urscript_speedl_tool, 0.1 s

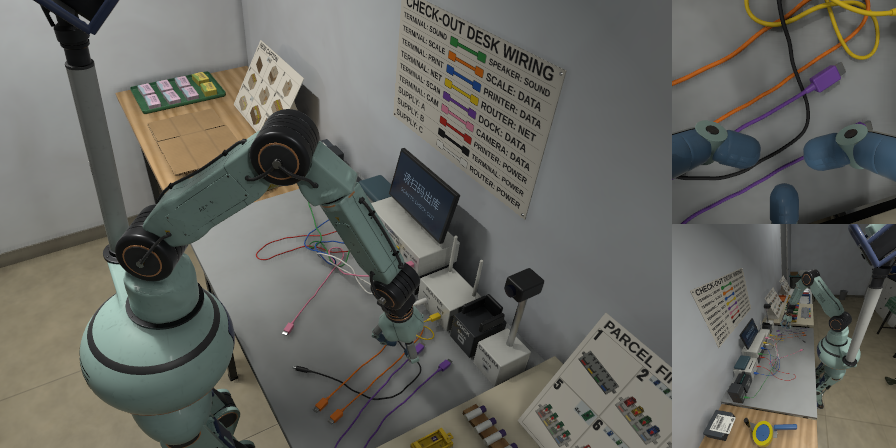R 155 1020 807, 16 97 19, 97 -12 -21, 29, tips 0 -24 133, 19 11 133, -19 11 133. Base. Camera 1112, 0 63 77, 100 0 0

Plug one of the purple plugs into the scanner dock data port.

speedl(in_tool([0.015, 0.005, 0.050, -0.24, 0.32, -0.01]), a=5)
rq_move(210)
set_thumb([0.000, 0.000, 0.000])
set_index([0.000, 0.000, 0.000])
set_middle([0.000, 0.000, 0.000])
set_base([0.000, 0.000, 0.00])
